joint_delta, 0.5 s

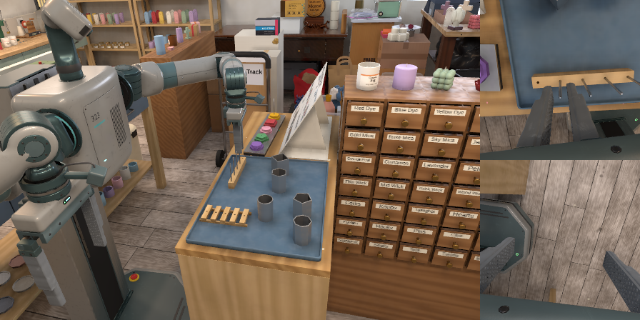R joints 102 94 -69 135 -66 113 -134, 306 -471 238, 0 0 -100, 0 -100 0, 128. L joints 82 55 -77 131 90 -98 77, 456 255 97, 0 0 -100, 1 -100 0, 20. Torso joints 687. Camera 703 -872 715, -18 85 -50, 98 18 -6

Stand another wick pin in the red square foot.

L492501497501489505499500
